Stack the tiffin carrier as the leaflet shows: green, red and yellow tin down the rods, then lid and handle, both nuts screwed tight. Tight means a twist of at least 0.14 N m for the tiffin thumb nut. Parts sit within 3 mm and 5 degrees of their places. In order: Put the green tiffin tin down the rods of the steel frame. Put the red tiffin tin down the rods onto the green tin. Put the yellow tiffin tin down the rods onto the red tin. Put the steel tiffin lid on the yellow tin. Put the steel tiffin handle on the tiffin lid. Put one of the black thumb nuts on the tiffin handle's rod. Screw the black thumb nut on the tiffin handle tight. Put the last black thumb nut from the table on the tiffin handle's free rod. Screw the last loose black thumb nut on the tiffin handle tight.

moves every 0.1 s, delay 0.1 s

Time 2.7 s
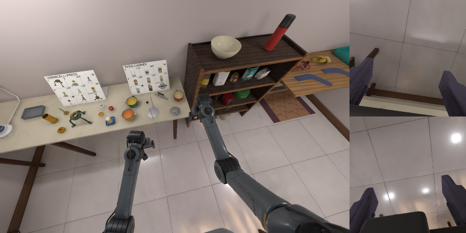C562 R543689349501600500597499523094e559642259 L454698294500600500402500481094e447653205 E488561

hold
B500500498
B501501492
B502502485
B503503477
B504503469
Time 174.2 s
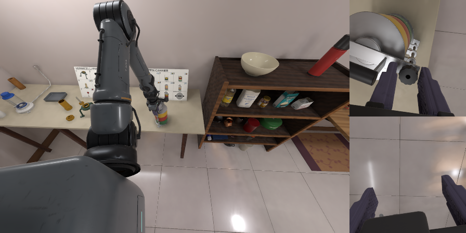C552 R617692183500600499518499402094e526645171 L470672390503599512495512401032e459527358 E580552

L500500500498445494500
L500500500498445494500
L500500500498446494500
L500500500498446494500
L500500500498445493500
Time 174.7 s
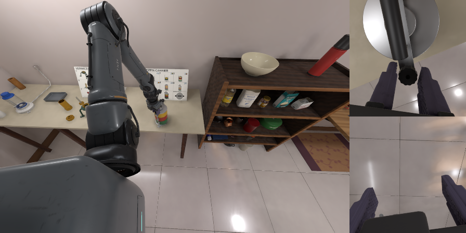C552 R617692183500600499518499402094e526645171 L470671390503599511584504445032e449529358 E580552

L501499500499445493500
L500500500498446494500
L500500500498446494500
L500500500498445494500
L500500500498445494500
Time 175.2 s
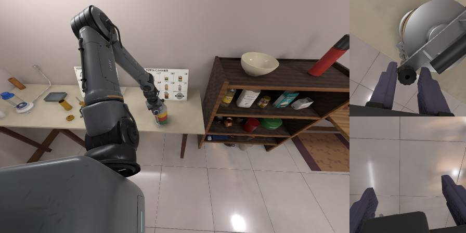C552 R617692183500600499518499402094e526645171 L469671390504599511589492544032e441532357 E580552

L500500500498445493500
L499500500498445493500
L499500500498446494500
L500500500498446494500
L501500500498445494500
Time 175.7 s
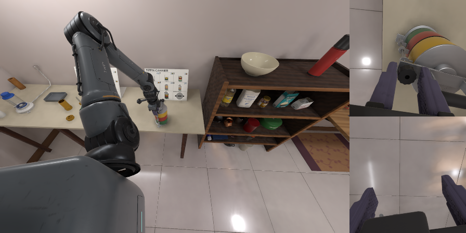C552 R617692183500600499518499402094e526645171 L468671389504599511505488599032e434535357 E580552

L500500500498445494500
L500500500498445493500
L500500500498446493500
L500500500498449494483
L500500500499466496500
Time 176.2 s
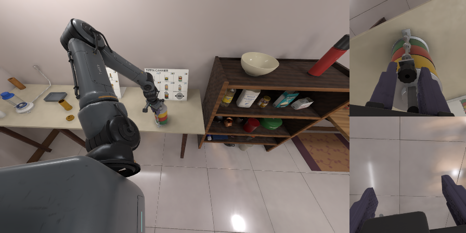C552 R617692183500600499518499402094e526645171 L469671388504599512416497554032e428539356 E580552

L500500500500484498500
hold
L500500500500499500500
hold
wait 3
L500500500500523503500
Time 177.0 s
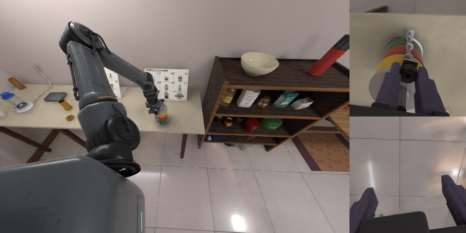C552 R617692183500600499518499402094e526645171 L470671388504599512403501524024e427541356 E580552

L500500500501546506500
L500500500502554507500
L500500501503554507500
L500501501504555507500
L500501501504555507500
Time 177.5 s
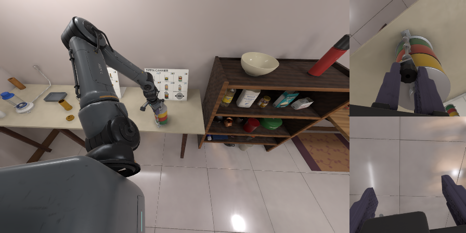C552 R617692183500600499518499402094e526645171 L469671388505599510446494584024e431537357 E580552

L500501501504555507500
L500501502504555507500
L500501502504555506500
L500501502504554506500
L500500502505554506500
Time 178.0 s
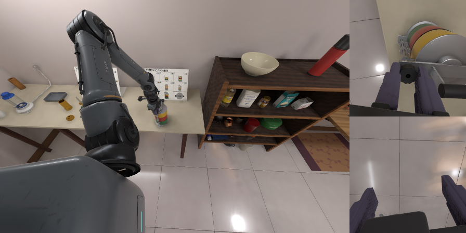C553 R617692183500600499518499402094e526645171 L469672389504600509546490588024e438534357 E580552

L500500502504555506500
L500500502504555506500
L500500502503555505500
L500500502503555506500
L500500502503555506500
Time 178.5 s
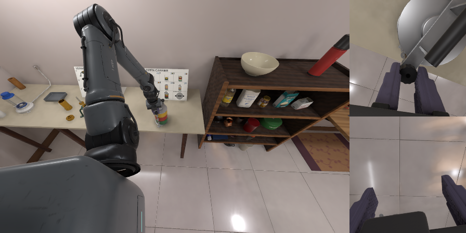C553 R617692182500600499518499402094e526645171 L469671390503599510600496504024e445530358 E580552

L500500502503555507500
L500500502503555507500
L501499502503554507500
L501499502504554507500
L501500501504555507500
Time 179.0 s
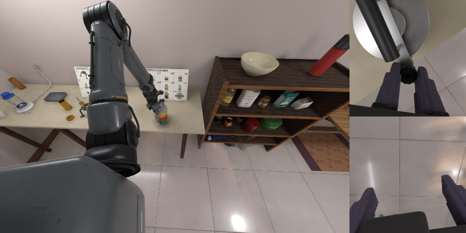C553 R617693187500600499521499402094e526647173 L464673390504599510556506417023e448530358 E580552

L501500501504555507500
L501500501504555507500
L502500501504555507500
L501500501504555506500
L501500501504551505514
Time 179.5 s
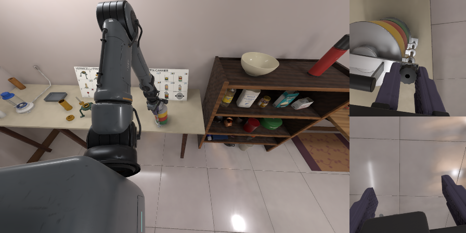C553 R617693187500600499521499402094e526647173 L465673389502599510456510411024e458528358 E580552

L501500500503534503507
L501500500502516501500
hold
L499500500501501500500
hold
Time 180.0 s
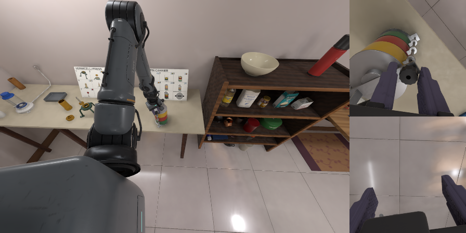C552 R617692183500600499518499402094e526645171 L471672389504599512415509449031e468527358 E580552

hold
hold
hold
L499500500499477498500
L499500501498454495500
L500500501498446493500
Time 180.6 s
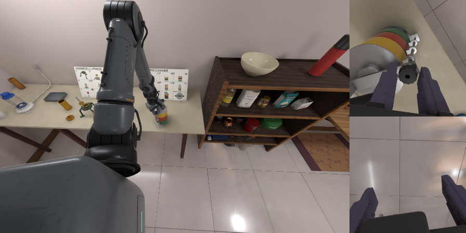C552 R617692183500600499518499402094e526645171 L470672389503599512429511430031e467527358 E580552

L500500500498445493500
L500501499498445494500
L500501500498445494500
L500500501498446494500e487502500
L500500500498446494500
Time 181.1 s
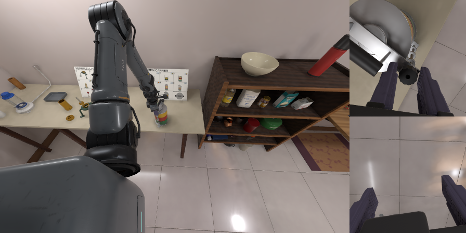C552 R617692183500600499518499402094e526645171 L470672390503599512526510404031e456528358 E580552

L499500499499445494500
L500500499499445493500
L500500500498445493500
L500500501498446494500
L500499501498446494500
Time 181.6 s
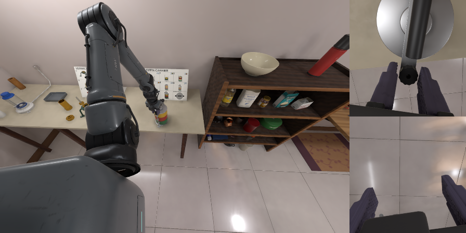C552 R617692183500600499518499402094e526645171 L469672390503599511597500474031e448530358 E580552

L500500500498445494500
L500500499498445494500
L500500499498445493500
L500500500498445493500
L500500500498446494500
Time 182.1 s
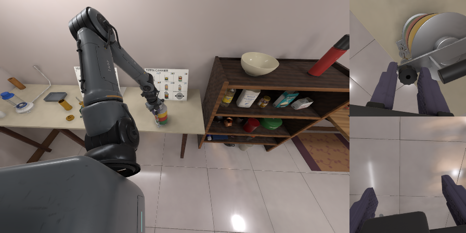C552 R617692183500600499518499402094e526645171 L468672389504599511570489570031e440532357 E580552

L500500500498446494500
L500500500498445494500
L500500500498445494500
L500500500498446494500
L500500500498446494500
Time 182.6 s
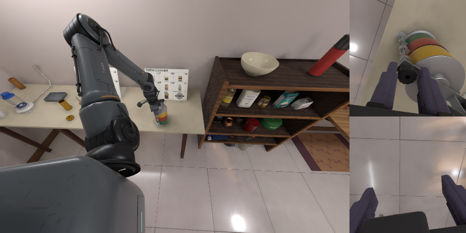C552 R617692183500600499518499402094e526645171 L469672388504599511474490596031e433536357 E580552

L500500500498445494500
L500500501499445493500
L500501501499449494483
L500500500499466496500
L501500500499484498500
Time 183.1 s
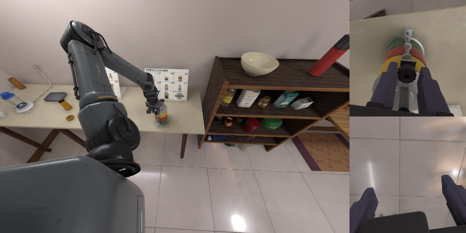C552 R617692183500600499518499402094e526645171 L470672388504599512405500532031e428540356 E580552

hold
L500501500500499500500
hold
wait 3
L500501500501523502500
L500501500501546505500
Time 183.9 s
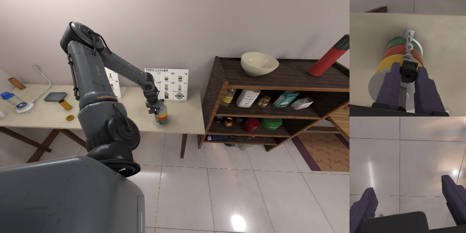C552 R617692183500600499518499402094e526645171 L470672388504599512403501524023e427541356 E580552

L499501500502554507500
L499500500503555508500
L499500501504555508500
L498501501504555508500
R500500500 L498501501505555508500
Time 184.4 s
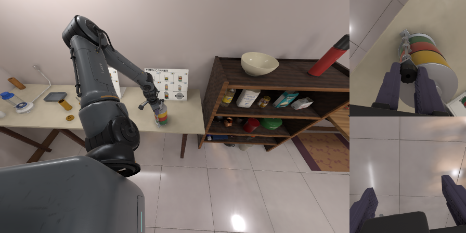C552 R617692183500600499518499402094e526645171 L469672388505599510465493593024e432537357 E580552

L499500502505555507500
L499500502505555507500
L499500502505554507500
L499500502505554507500
L499500502504555506500
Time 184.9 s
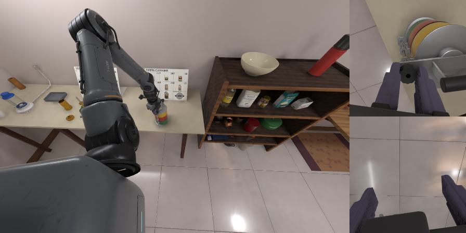C553 R618692183500600499518499402094e526645171 L469672389504600509563491577024e440533358 E580552

L499500503504555506500
L500500503503555506500
L500500502503555506500
L500500502503555506500
L500500502503554506500
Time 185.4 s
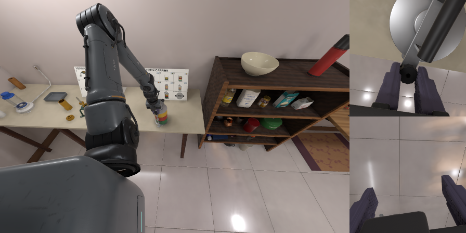C553 R617693187500600499521499402094e526647173 L463673390503599511599499486023e442531358 E580552

L501500502503554507500
L501500502503555507500
L501500502503555508500
L501500502504555508500
L501500502505555507500
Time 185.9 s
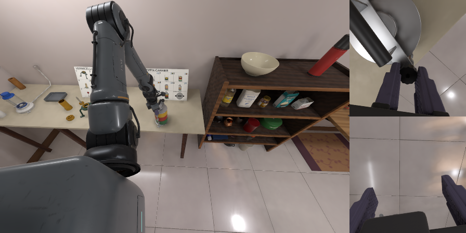C553 R617693187500600499521499402094e526647173 L464673390504599510538508408024e451530358 E580552

L501500502505555506500
L502499501504554506500
L501499501504555506500
L501500501504552505514
L501500501503534503507
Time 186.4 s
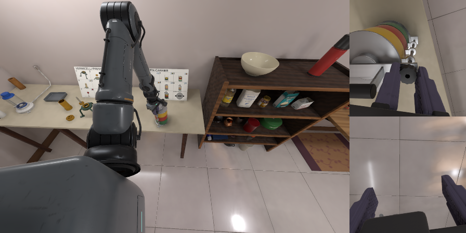C553 R617693187500600499521499402094e526647173 L464673389503599511438510422024e460529358 E580552

L502500501502516501500
hold
L501500500501501500500
hold
hold
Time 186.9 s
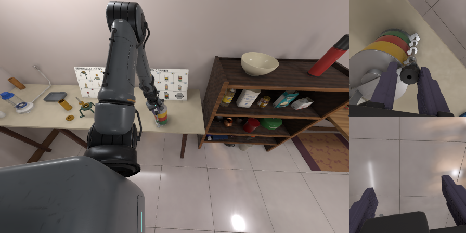C552 R618692183500600499518499402094e526645171 L470672389503599512414509449031e468527358 E580552

hold
hold
L500500500499477497500
L499500500499454494500
L499500501498446494500
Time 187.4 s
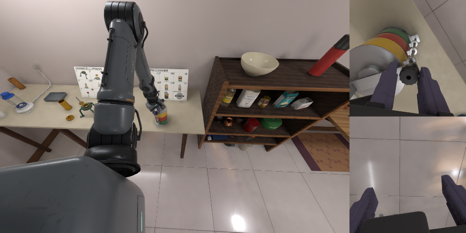C552 R618692183500600499518499402094e526645171 L471672389504599512429511430031e467527358 E580552

L500500500498445494500
L500500500498445494500
L499500499498446494500
L499500500498445494500
L500500500498445494500
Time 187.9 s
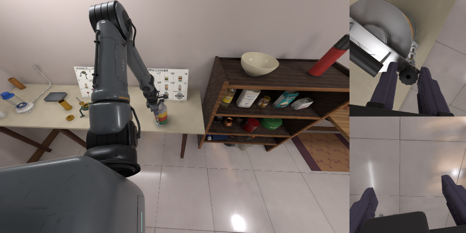C552 R617692183500600499518499402094e526645171 L470672390503599512526510404031e457528358 E580552

L500500500499446494500
L500500500499445494500
L500500499498445493500
L499499500498446493500
L500500500498446494500
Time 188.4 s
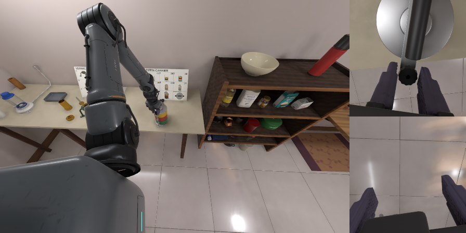C552 R617692183500600499518499402094e526645171 L469672390504599511597500474031e447530358 E580552

L500500500498445494500
L500500500498445494500
L499500500498446494500
L500500500498445494500
L501500500498445494500
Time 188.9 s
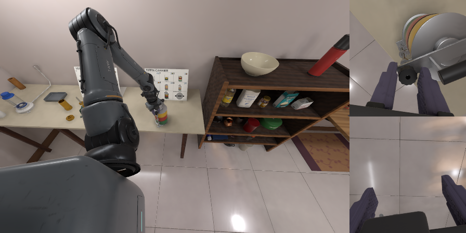C552 R617692183500600499518499402094e526645171 L468672389503599511571490570031e440533358 E580552

L501500501499446493500
L500500501499446493500
L499501500498445494500
L500501499498445494500
L500500499498446494500
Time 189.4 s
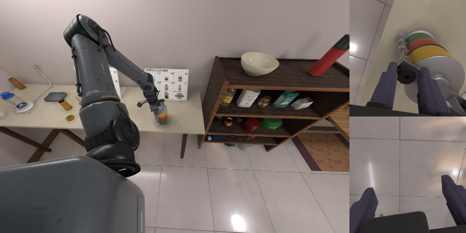C553 R617693187500600499521499402094e526647173 L463674389503599512472490595031e428538357 E580552

L500499500498446493500
L500500501498445493500
L500500500498448494483
L501500500499466496500
L501500500499484498500
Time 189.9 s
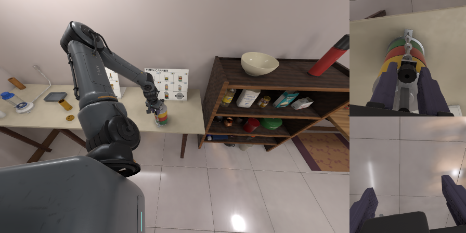C552 R617692183500600499518499402094e526645171 L469672388504599512405500532031e427540356 E580552

hold
L500500500500499500500
hold
hold
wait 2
L500500500501523503500
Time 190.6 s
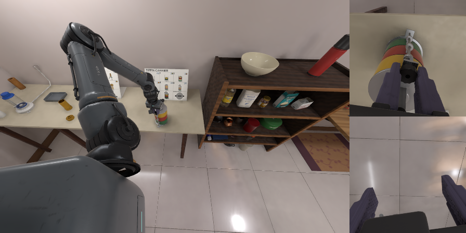C552 R617692183500600499518499402094e526645171 L470672388504599512403501524023e427541356 E580552

L500500500502546505500
L500500500502554507500
L499500500503555508500
L499500501503555508500
L499500501504555508500
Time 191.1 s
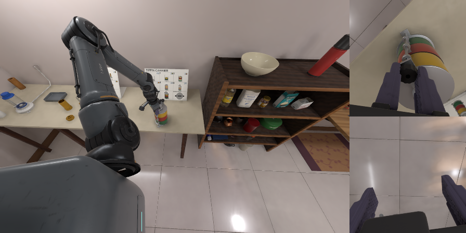C552 R618692183500600499518499402094e526645171 L469672388505599510455493589024e431538357 E580552

L499500501504554508500
L499500502505554507500
L499500502505555507500
L499500502505555507500
L499500502504555506500
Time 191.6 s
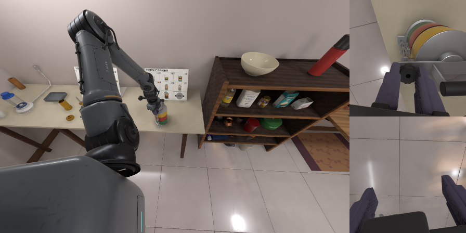C553 R617692182500600499518499402094e526645171 L468672389504599510555490583024e438534358 E580552

L499500502504555506500
L500500502504555506500
L500500502503554506500
L500500502503554506500
L500500502503555506500
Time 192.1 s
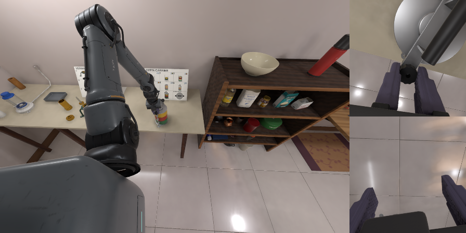C553 R617692182500600499518499402094e526645171 L469672390503599511600497494023e445531358 E580552

L500500502503555507500
L500500502503554507500
L500499502503555507500
L500499502503555508500
L500500502504555508500
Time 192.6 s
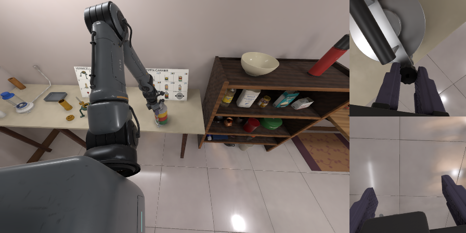C553 R617693187500600499521499402094e526647173 L464673390504599510547507412024e448530358 E580552

L501500502504555507500
L501500502504555507500
L501500502505554506500
L501500501504554506500
L501500501504551505515
